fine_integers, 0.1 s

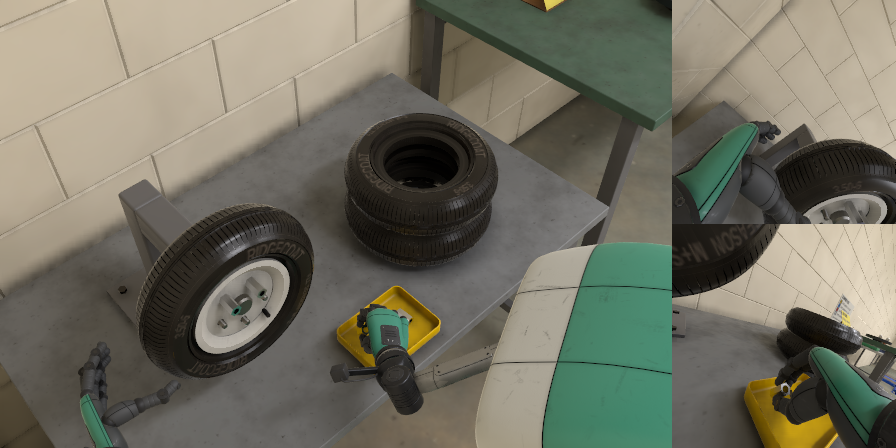R 519 -252 47, 53 -21 -82, 48 -73 49, 11, tips 15 33 124, 23 58 125, 6 59 125, -10 43 56, -22 42 51. L 646 126 275, 19 -98 -1, -98 -19 1, 96, tips 15 21 118, 21 -115 119, 4 -115 120, -13 -116 117, -28 -113 96. Base. Camera 25 358 1208, 45 -50 -74, -77 -64 -4
51936,-25170,4749,25245,8806,6389,1075,1500,3286,12382,2291,5819,12460,604,5902,12545,-1004,4331,5558,-2182,4159,5108,64641,12601,27450,13615,-11110,13349,9600,1517,2089,11772,2080,-11477,11886,388,-11539,12022,-1274,-11566,11665,-2809,-11278,9619,0,0,0

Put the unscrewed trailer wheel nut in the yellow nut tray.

52493,-25232,3235,25371,8855,6245,0,1501,3336,12382,2294,5820,12457,605,5857,12545,-1036,4276,5555,-2131,4117,5180,64622,12589,27462,13606,-11107,13353,9600,1517,2025,11790,2072,-11428,11902,397,-11450,12011,-1264,-11520,11661,-2805,-11219,9653,-1,5,-2
